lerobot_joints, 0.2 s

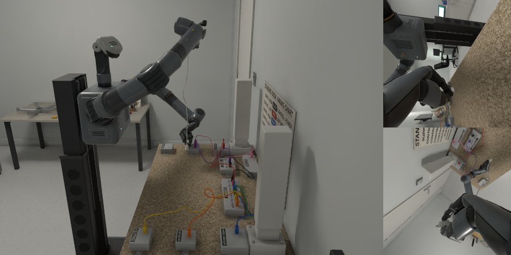R joints 113 47 -63 79 -45 48 -25, 473 197 727, 10 96 26, 13 25 -96, 3, tips 15 32 123, 24 58 125, 6 45 63, -14 43 56. L joints 47 81 -81 94 -22 73 4, 436 186 139, 25 -72 -65, 86 47 -19, 0, tips 14 -44 122, 24 -50 124, 6 -45 63, -14 -43 56. Torso joints 652. Base. Camera 497 -1399 808, -3 94 -34, 100 3 0
{"right_j1.pos": 112.6, "right_j2.pos": 46.9, "right_j3.pos": -63.3, "right_j4.pos": 79.2, "right_j5.pos": -45.2, "right_j6.pos": 48.3, "right_j7.pos": -24.8, "right_grip.pos": 3, "right_thumb_x.pos": 15.4, "right_thumb_y.pos": 31.8, "right_thumb_z.pos": 123.3, "right_index_x.pos": 24.4, "right_index_y.pos": 57.8, "right_index_z.pos": 125.3, "right_middle_x.pos": 5.6, "right_middle_y.pos": 45.0, "right_middle_z.pos": 63.1, "right_ring_x.pos": -13.6, "right_ring_y.pos": 42.8, "right_ring_z.pos": 56.3, "left_j1.pos": 46.8, "left_j2.pos": 80.5, "left_j3.pos": -80.6, "left_j4.pos": 93.9, "left_j5.pos": -22.4, "left_j6.pos": 72.6, "left_j7.pos": 4.0, "left_grip.pos": 0, "left_thumb_x.pos": 14.2, "left_thumb_y.pos": -44.4, "left_thumb_z.pos": 122.5, "left_index_x.pos": 23.7, "left_index_y.pos": -50.0, "left_index_z.pos": 124.3, "left_middle_x.pos": 5.6, "left_middle_y.pos": -44.9, "left_middle_z.pos": 63.3, "left_ring_x.pos": -13.6, "left_ring_y.pos": -42.8, "left_ring_z.pos": 56.3, "t1.pos": 651.8, "forward.pos": 0.0, "left.pos": 0.0, "turn_left.pos": 0.0}

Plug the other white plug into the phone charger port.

{"right_j1.pos": 112.6, "right_j2.pos": 46.9, "right_j3.pos": -63.3, "right_j4.pos": 79.2, "right_j5.pos": -45.2, "right_j6.pos": 48.2, "right_j7.pos": -24.8, "right_grip.pos": 0, "right_thumb_x.pos": 18.3, "right_thumb_y.pos": 40.9, "right_thumb_z.pos": 121.1, "right_index_x.pos": 23.5, "right_index_y.pos": 48.1, "right_index_z.pos": 122.0, "right_middle_x.pos": 5.6, "right_middle_y.pos": 45.1, "right_middle_z.pos": 63.1, "right_ring_x.pos": -13.4, "right_ring_y.pos": 42.3, "right_ring_z.pos": 56.3, "left_j1.pos": 46.8, "left_j2.pos": 80.5, "left_j3.pos": -80.6, "left_j4.pos": 93.9, "left_j5.pos": -22.4, "left_j6.pos": 72.6, "left_j7.pos": 4.1, "left_grip.pos": 0, "left_thumb_x.pos": 18.9, "left_thumb_y.pos": -61.8, "left_thumb_z.pos": 115.1, "left_index_x.pos": 21.9, "left_index_y.pos": -32.2, "left_index_z.pos": 115.2, "left_middle_x.pos": 5.6, "left_middle_y.pos": -44.7, "left_middle_z.pos": 63.9, "left_ring_x.pos": -13.4, "left_ring_y.pos": -42.6, "left_ring_z.pos": 56.4, "t1.pos": 651.8, "forward.pos": 0.0, "left.pos": 0.0, "turn_left.pos": 0.0}
